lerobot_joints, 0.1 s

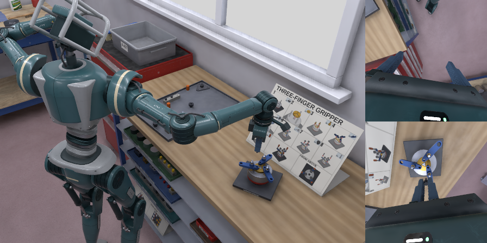R joints 86 122 -80 76 -89 97 44, 98 -730 183, 0 0 -100, -100 -1 0, 11. L joints 117 64 -88 124 -65 104 -91, 331 249 287, 0 0 -100, -42 91 0, 110. Torso joints 465. Base. Camera -896 -809 1023, 75 29 -60, 36 -93 -1
{"right_j1.pos": 85.9, "right_j2.pos": 121.7, "right_j3.pos": -79.8, "right_j4.pos": 75.7, "right_j5.pos": -89.4, "right_j6.pos": 97.1, "right_j7.pos": 43.6, "right_grip.pos": 10, "left_j1.pos": 117.5, "left_j2.pos": 64.1, "left_j3.pos": -88.4, "left_j4.pos": 124.3, "left_j5.pos": -64.9, "left_j6.pos": 104.3, "left_j7.pos": -91.4, "left_grip.pos": 100, "t1.pos": 465.3, "forward.pos": 0.0, "left.pos": 0.0, "turn_left.pos": 0.0}

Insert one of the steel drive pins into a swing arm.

{"right_j1.pos": 87.0, "right_j2.pos": 122.0, "right_j3.pos": -86.1, "right_j4.pos": 74.7, "right_j5.pos": -89.0, "right_j6.pos": 91.7, "right_j7.pos": 41.9, "right_grip.pos": 0, "left_j1.pos": 117.5, "left_j2.pos": 64.1, "left_j3.pos": -88.4, "left_j4.pos": 124.3, "left_j5.pos": -64.8, "left_j6.pos": 104.4, "left_j7.pos": -91.4, "left_grip.pos": 100, "t1.pos": 465.4, "forward.pos": 0.0, "left.pos": 0.0, "turn_left.pos": 0.0}
